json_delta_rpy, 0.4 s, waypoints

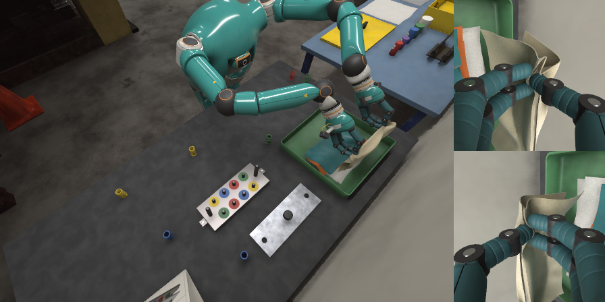R 791 -76 156, 78 1 -62, -62 -1 -78, 0, tips 0 -5 142, 12 7 145, -12 7 145. L 790 101 155, 78 1 -62, 62 1 78, 0, tips 0 8 142, 12 -5 144, -12 -3 145. Base. Camera 807 -608 777, -42 30 -86, 65 76 -5

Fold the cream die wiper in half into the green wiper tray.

{"right": {"position": {"x": -4.7, "y": -0.3, "z": -12.7}, "rotation": {"roll": 0.1, "pitch": -0.2, "yaw": 0.0}, "thumb": {"thumb_x": 0.0, "thumb_y": 20.4, "thumb_z": -12.3}, "index": {"index_x": 0.0, "index_y": -17.8, "index_z": -9.3}, "middle": {"middle_x": 0.0, "middle_y": -18.0, "middle_z": -9.2}}, "left": {"position": {"x": -5.3, "y": -0.6, "z": -11.0}, "rotation": {"roll": 0.0, "pitch": -0.2, "yaw": 0.0}, "thumb": {"thumb_x": 0.0, "thumb_y": -20.4, "thumb_z": -11.9}, "index": {"index_x": 0.0, "index_y": 13.7, "index_z": -7.3}, "middle": {"middle_x": 0.0, "middle_y": 20.2, "middle_z": -11.4}}, "base": {"forward": 0.0, "left": -0.1, "turn_left": 0.0}}
